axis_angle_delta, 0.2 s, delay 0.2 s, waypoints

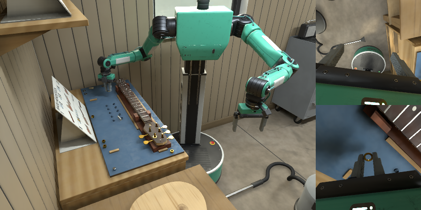R 62 -635 69, 0 0 -100, 26 97 0, 20. L 702 130 197, 0 0 -100, 0 -100 0, 110. Base. Camera 1524 -257 833, -85 -1 -52, 0 100 -2

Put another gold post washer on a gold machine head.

right position: 0.2 0.0 2.0; rotation: 0.79 -0.39 -0.48 0.1; gripper: 0.0
left position: 0.0 0.0 0.0; rotation: -0.73 -0.37 0.57 0.1
base: 0.0 0.0 0.0
